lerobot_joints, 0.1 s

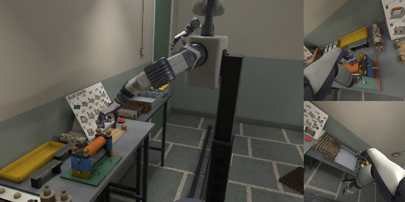R joints 2 70 52 131 87 -112 26, 340 -423 515, 0 0 -100, 100 0 0, 96, tips 15 -12 123, 21 106 124, 4 106 125, -13 107 122, -28 104 102. L joints 24 87 -56 126 27 -62 92, 417 419 193, 0 0 -100, -86 -51 0, 39, tips 15 -20 124, 23 -74 125, 6 -73 125, -10 -41 66, -21 -40 60. Torso joints 900. Base. Camera -241 1412 701, 37 -88 -30, -91 -40 4
{"right_j1.pos": 2.1, "right_j2.pos": 70.1, "right_j3.pos": 51.7, "right_j4.pos": 130.5, "right_j5.pos": 86.9, "right_j6.pos": -111.8, "right_j7.pos": 26.0, "right_grip.pos": 100, "right_thumb_x.pos": 15.0, "right_thumb_y.pos": -12.0, "right_thumb_z.pos": 123.1, "right_index_x.pos": 21.1, "right_index_y.pos": 105.7, "right_index_z.pos": 124.2, "right_middle_x.pos": 4.0, "right_middle_y.pos": 106.2, "right_middle_z.pos": 125.3, "right_ring_x.pos": -12.5, "right_ring_y.pos": 106.7, "right_ring_z.pos": 121.6, "right_little_x.pos": -28.1, "right_little_y.pos": 104.4, "right_little_z.pos": 102.2, "left_j1.pos": 24.2, "left_j2.pos": 86.8, "left_j3.pos": -56.1, "left_j4.pos": 125.9, "left_j5.pos": 26.8, "left_j6.pos": -61.6, "left_j7.pos": 91.8, "left_grip.pos": 40, "left_thumb_x.pos": 15.0, "left_thumb_y.pos": -19.7, "left_thumb_z.pos": 124.2, "left_index_x.pos": 23.5, "left_index_y.pos": -73.6, "left_index_z.pos": 125.3, "left_middle_x.pos": 6.3, "left_middle_y.pos": -73.4, "left_middle_z.pos": 125.3, "left_ring_x.pos": -10.1, "left_ring_y.pos": -40.5, "left_ring_z.pos": 66.3, "left_little_x.pos": -21.0, "left_little_y.pos": -39.6, "left_little_z.pos": 59.6, "t1.pos": 900.2, "forward.pos": 0.0, "left.pos": 0.0, "turn_left.pos": 0.0}

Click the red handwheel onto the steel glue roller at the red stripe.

{"right_j1.pos": 2.1, "right_j2.pos": 70.1, "right_j3.pos": 51.7, "right_j4.pos": 130.5, "right_j5.pos": 86.9, "right_j6.pos": -111.8, "right_j7.pos": 26.0, "right_grip.pos": 100, "right_thumb_x.pos": 14.9, "right_thumb_y.pos": -11.9, "right_thumb_z.pos": 123.1, "right_index_x.pos": 21.1, "right_index_y.pos": 105.6, "right_index_z.pos": 124.3, "right_middle_x.pos": 3.9, "right_middle_y.pos": 106.2, "right_middle_z.pos": 125.3, "right_ring_x.pos": -12.6, "right_ring_y.pos": 106.7, "right_ring_z.pos": 121.6, "right_little_x.pos": -28.2, "right_little_y.pos": 104.3, "right_little_z.pos": 102.2, "left_j1.pos": 24.2, "left_j2.pos": 86.7, "left_j3.pos": -56.1, "left_j4.pos": 126.1, "left_j5.pos": 26.7, "left_j6.pos": -61.8, "left_j7.pos": 91.8, "left_grip.pos": 47, "left_thumb_x.pos": 15.0, "left_thumb_y.pos": -14.7, "left_thumb_z.pos": 124.3, "left_index_x.pos": 23.5, "left_index_y.pos": -78.6, "left_index_z.pos": 125.3, "left_middle_x.pos": 6.3, "left_middle_y.pos": -78.5, "left_middle_z.pos": 125.3, "left_ring_x.pos": -10.1, "left_ring_y.pos": -40.6, "left_ring_z.pos": 66.0, "left_little_x.pos": -21.0, "left_little_y.pos": -38.6, "left_little_z.pos": 59.6, "t1.pos": 900.3, "forward.pos": 0.0, "left.pos": 0.1, "turn_left.pos": 0.0}
